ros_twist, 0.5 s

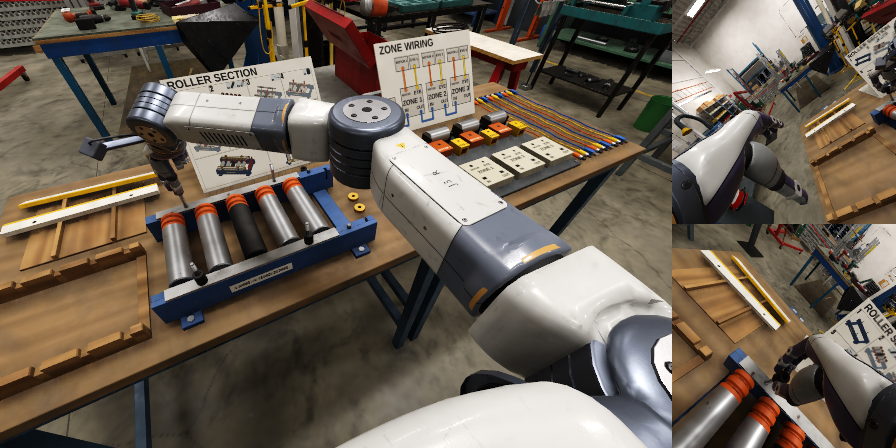R 722 53 143, 0 0 -100, 97 26 0, 12, tips 15 33 125, 24 58 125, 6 61 125, -10 43 56, -22 42 51. L 441 395 374, 42 0 -91, -91 0 -42, 96, tips 15 12 123, 21 -106 124, 4 -106 125, -13 -107 122, -28 -104 102. Base. Camera 121 -36 543, 61 -31 -72, -45 -89 0

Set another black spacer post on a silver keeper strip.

right_twist: {linear: {x: -0.001, y: 0.002, z: -0.043}, angular: {x: 0.00, y: 0.00, z: 0.00}}
right_gripper: {position: 0.000}
right_thumb: {thumb_x: 0.000, thumb_y: 0.000, thumb_z: 0.000}
right_index: {index_x: 0.000, index_y: 0.000, index_z: 0.000}
right_middle: {middle_x: 0.000, middle_y: 0.000, middle_z: 0.000}
right_ring: {ring_x: 0.000, ring_y: 0.000, ring_z: 0.000}
right_little: {little_x: 0.000, little_y: 0.000, little_z: 0.000}
left_twist: {linear: {x: 0.000, y: 0.000, z: 0.000}, angular: {x: 0.00, y: 0.00, z: 0.00}}
left_gripper: {position: 0.096}
left_thumb: {thumb_x: 0.000, thumb_y: 0.000, thumb_z: 0.000}
left_index: {index_x: 0.000, index_y: 0.000, index_z: 0.000}
left_middle: {middle_x: 0.000, middle_y: 0.000, middle_z: 0.000}
left_ring: {ring_x: 0.000, ring_y: 0.000, ring_z: 0.000}
left_little: {little_x: 0.000, little_y: 0.000, little_z: 0.000}
cmd_vel: {linear: {x: 0.000, y: 0.000}, angular: {z: 0.000}}
